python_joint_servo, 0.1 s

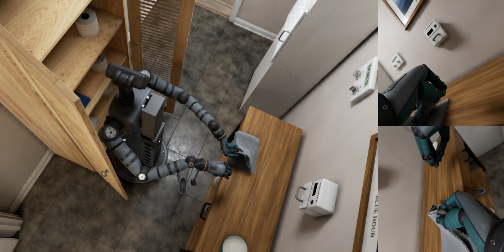R joints -63 14 -133 59 -38 -37 102, -618 -67 917, -98 -19 -11, -11 84 -53, 2, tips 12 36 125, 20 53 126, 3 53 127, -13 47 122, -28 48 109. L joints -65 23 -126 76 -10 -38 -48, -589 100 948, -69 -15 -71, 69 15 -70, 0, tips 14 -40 124, 22 -49 125, 5 -50 125, -13 -51 122, -27 -53 109. Torso joints 604. Camera -346 549 2402, 4 -39 -92, -91 -39 13
right.servo_j([-1.107, 0.243, -2.323, 1.022, -0.663, -0.652, 1.788])
right.gripper.move(0.002)
right.move_thumb(0.012, 0.036, 0.125)
right.move_index(0.020, 0.053, 0.126)
right.move_middle(0.003, 0.053, 0.127)
right.move_ring(-0.013, 0.047, 0.122)
right.move_little(-0.028, 0.048, 0.109)
left.servo_j([-1.141, 0.402, -2.203, 1.318, -0.172, -0.662, -0.838])
left.gripper.move(0.000)
left.move_thumb(0.014, -0.040, 0.124)
left.move_index(0.022, -0.049, 0.125)
left.move_middle(0.005, -0.050, 0.125)
left.move_ring(-0.013, -0.051, 0.122)
left.move_little(-0.027, -0.053, 0.109)
torso.move(0.604)

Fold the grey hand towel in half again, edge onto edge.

right.servo_j([-1.075, 0.235, -2.380, 1.050, -0.603, -0.625, 1.648])
right.gripper.move(0.000)
right.move_thumb(0.016, 0.055, 0.119)
right.move_index(0.020, 0.043, 0.122)
right.move_middle(0.004, 0.046, 0.123)
right.move_ring(-0.012, 0.045, 0.121)
left.move_thumb(0.014, -0.043, 0.122)
left.move_index(0.023, -0.051, 0.125)
left.move_middle(0.004, -0.049, 0.125)
left.move_ring(-0.013, -0.052, 0.122)
left.move_little(-0.028, -0.053, 0.109)
